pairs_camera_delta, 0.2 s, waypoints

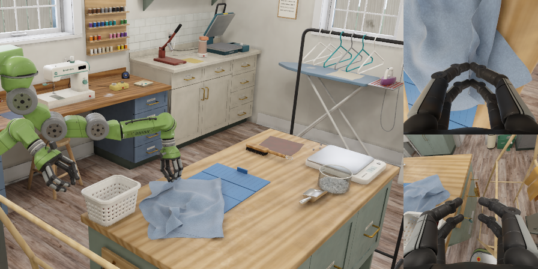R -457 166 1621, 69 73 -2, -47 42 -77, 28, tips 19 -22 146, 18 22 147, -18 22 147, -18 -22 147. L -132 196 2112, 10 98 15, -85 1 52, 0, tips 20 4 147, 18 -9 147, -18 -6 146, -18 4 148. Camera 1924, 5 -93 -36

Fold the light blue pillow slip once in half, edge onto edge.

R: position x=+0 y=+0 z=+0 grip=+1 thumb thumb_x=+0 thumb_y=+0 thumb_z=+0 index index_x=+0 index_y=+0 index_z=+0 middle middle_x=+0 middle_y=+0 middle_z=+0 ring ring_x=+0 ring_y=+0 ring_z=+0 | L: position x=+7 y=+11 z=+0 rotation rx=+0.0 ry=+0.0 rz=-0.4 thumb thumb_x=-1 thumb_y=-34 thumb_z=-24 index index_x=+0 index_y=+47 index_z=-37 middle middle_x=+0 middle_y=+43 middle_z=-35 ring ring_x=+0 ring_y=-47 ring_z=-41
